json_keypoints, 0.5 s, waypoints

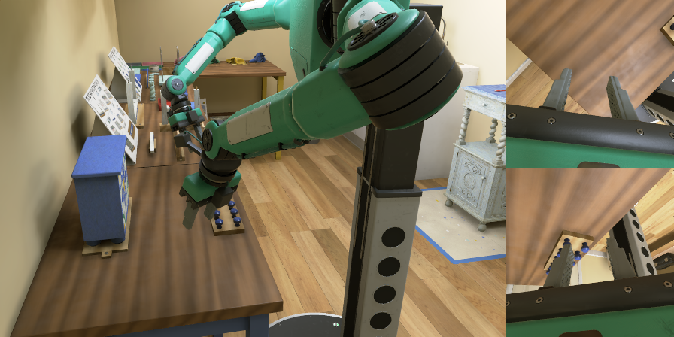R 420 -294 127, -36 37 -86, -72 -70 0, 43. L 390 296 186, 29 -31 -90, -73 -68 0, 46. Base. Camera 343 1092 625, -7 -92 -39, -100 7 1
{"right": {"points": [462.4, -338.6, 230.1, 442.1, -272.1, 127.3, 397.0, -316.2, 127.1]}, "left": {"points": [354.9, 333.1, 294.5, 365.8, 273.3, 185.8, 414.1, 318.5, 186.0]}, "base": [0.0, 0.0, 0.000]}

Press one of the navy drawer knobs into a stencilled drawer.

{"right": {"points": [453.6, -244.8, 201.4, 424.2, -176.9, 102.3, 384.0, -220.3, 102.2]}, "left": {"points": [355.5, 334.0, 293.8, 365.7, 274.1, 185.1, 414.5, 318.9, 185.2]}}
